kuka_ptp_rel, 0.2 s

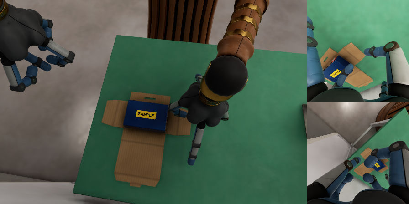R joints 61 79 -117 107 71 -68 -38, 594 -329 264, 0 0 -100, 0 100 0, 15, tips 0 0 179, 34 0 132, 0 34 132, -34 0 132. L joints -4 12 -11 80 6 -90 -75, 613 94 72, 0 -7 -100, 0 100 -7, 52, tips 0 38 170, 146 0 158, 0 -33 164, -146 0 157. Torso joints 659. Base. Camera 832 14 708, -37 -9 -93, -16 99 -3

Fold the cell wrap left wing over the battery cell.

R: GRIP(15.2)
L: PTP_REL {A1 0.03, A2 -0.03, A3 0.07, A4 -0.48, A5 0.27, A6 0.72, A7 -0.15}
L: GRIP(43.6)
L: SET_thumb({thumb_x 0.0, thumb_y -2.0, thumb_z 2.2})
L: SET_index({index_x -4.2, index_y 0.1, index_z 3.7})
L: SET_middle({middle_x 0.0, middle_y 3.7, middle_z -2.5})
L: SET_ring({ring_x 4.3, ring_y 0.0, ring_z 3.8})
